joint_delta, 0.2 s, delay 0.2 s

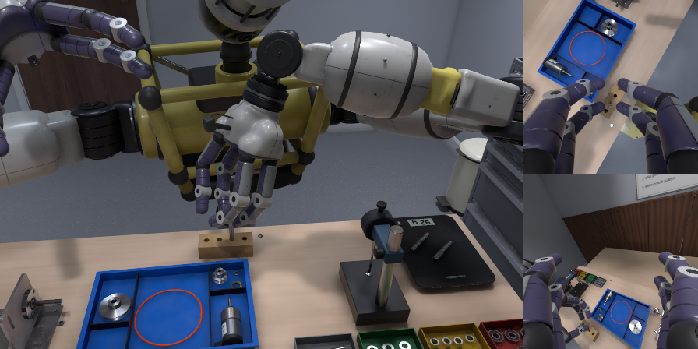R joints 102 71 -23 139 -83 84 -26, 460 -330 448, 86 44 -28, 38 -89 -24, 202, tips 29 -117 235, 29 116 235, -29 116 235, -29 -116 235. L joints 109 16 -69 126 -80 81 -45, 387 -108 125, 15 -41 -90, -94 -33 0, 26, tips 29 26 235, 29 -26 234, -29 -25 234, -29 26 235. Torso joints 356. Camera 1098 -220 686, -80 23 -55, 27 96 0

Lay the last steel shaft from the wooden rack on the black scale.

Rt500500500i500500500m500500500r500500500 L484501483518474489510493t500497499i500504499m500503499r500495499
